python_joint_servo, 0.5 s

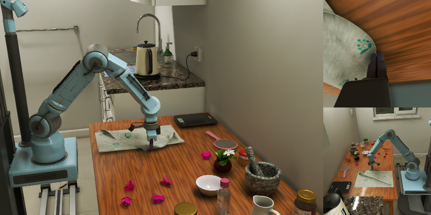R joints 28 37 22 110 -34 43 6, 531 -95 31, 0 -1 -100, -14 -99 1, 1. Torso joints 394. Base. Camera 241 -1554 739, 22 92 -33, 97 -23 -1
arm.servo_j([0.481, 0.642, 0.389, 1.925, -0.598, 0.755, 0.104])
arm.gripper.move(0.001)
torso.move(0.394)
base.move(0.000, 0.000, 0.000)

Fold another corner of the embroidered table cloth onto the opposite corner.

arm.servo_j([0.268, 0.532, 0.368, 1.950, -0.553, 0.853, 0.346])
arm.gripper.move(0.000)
